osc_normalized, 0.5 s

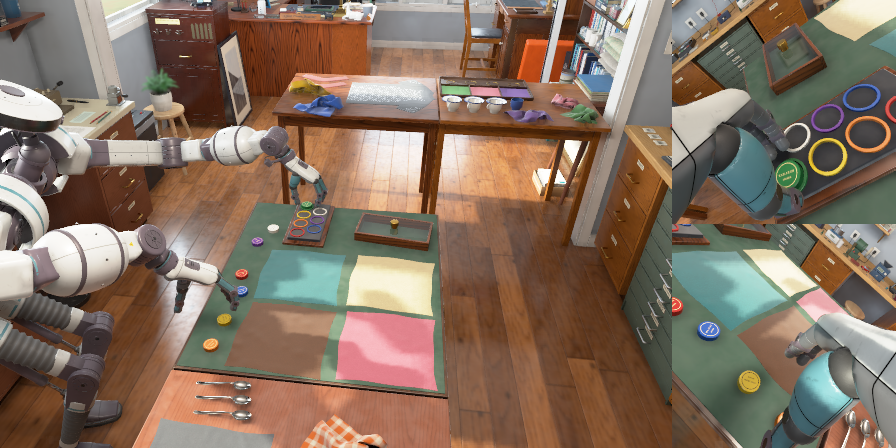R 586 -331 903, 0 0 -100, 100 0 0, 119, tips 21 -13 152, 30 130 154, 6 130 155. L 932 238 853, 0 0 -100, -95 33 0, 53, tips 22 -22 154, 30 -97 155, 6 -94 154. Base. Camera 741 -1430 1849, 15 82 -55, 98 -18 0

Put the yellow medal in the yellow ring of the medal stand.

[0.000, 0.000, 0.000, 0.000, 0.000, 0.000, -1.00, 0.000, 0.000, 0.000, 0.000, 0.000, 0.000, 0.000, 0.000, 0.000, -0.003, -0.003, 0.115, 0.000, 0.000, 0.000, 0.15, 0.000, 0.000, 0.000, -0.005, 0.030, 0.000, 0.000, 0.000, 0.000, 0.000, 0.000, 0.000]
